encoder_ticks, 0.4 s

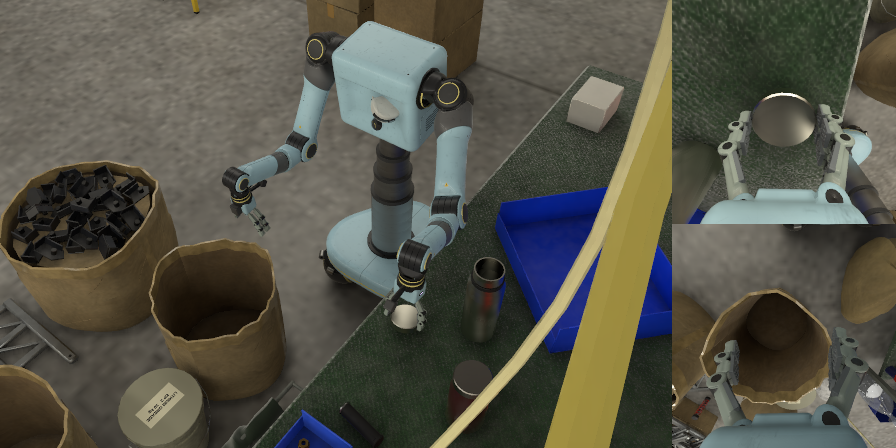R joints 30 0 87 0 -115 0, 499 -241 649, -10 0 -100, 0 100 0, 104. L joints 56 27 69 21 -113 169, 614 462 834, 12 1 -99, -2 -100 -1, 78. Torso joints 303. Camera 1435 962 2251, -51 -45 -74, -62 79 -5
2388,2049,3036,2051,734,2049,104,2691,2352,2832,2283,761,3965,78,303

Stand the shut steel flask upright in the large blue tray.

2387,2048,3036,2050,735,2048,104,2663,2374,2874,2323,760,3967,69,303
